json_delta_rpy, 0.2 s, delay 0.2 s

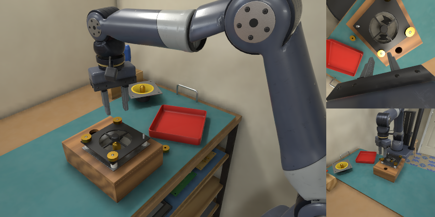R 569 130 160, 0 0 -100, 26 96 0, 40. Camera 67 421 511, 62 -58 -53, -68 -73 0

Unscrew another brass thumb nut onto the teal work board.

{"arm": {"position": {"x": 0.8, "y": 2.1, "z": -13.7}}}
